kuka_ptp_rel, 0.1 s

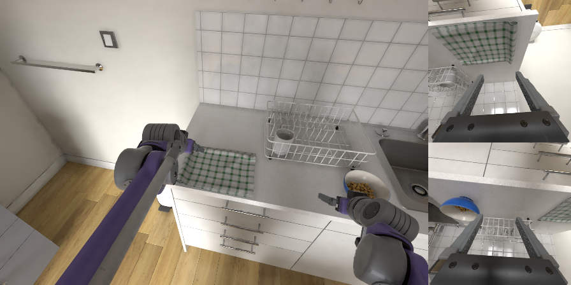R joints 18 -9 118 18 47 -26, 461 -279 129, 67 0 -74, 0 100 0, 76. L joints 5 -10 101 5 47 -7, 500 208 208, 64 0 -77, 0 100 0, 74. Torso joints 332. Camera 36 18 707, 71 16 -69, 22 -98 0

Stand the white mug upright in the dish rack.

L: PTP_REL {A1 3.21, A2 -1.05, A3 0.53, A4 3.17, A5 0.41, A6 -4.45}
